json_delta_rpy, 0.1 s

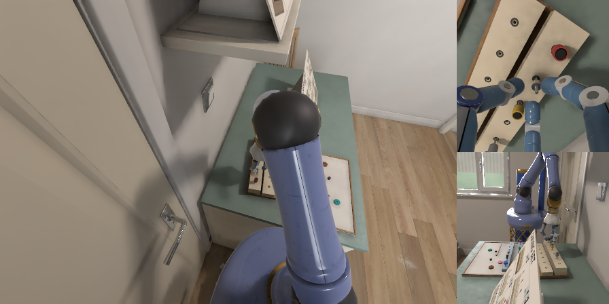R 459 171 102, -2 -2 -100, -9 100 -2, 22, tips 0 -19 146, 17 9 147, -17 9 146. Base. Camera 11 172 782, 57 17 -80, 28 -96 0

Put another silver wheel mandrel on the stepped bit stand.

{"arm": {"position": {"x": 1.3, "y": -17.7, "z": 4.7}, "rotation": {"roll": 0.0, "pitch": -0.1, "yaw": 0.2}, "grip": 0.17, "index": {"index_x": 1.0, "index_y": 1.1, "index_z": 0.0}, "middle": {"middle_x": -1.3, "middle_y": 1.0, "middle_z": 0.0}}}
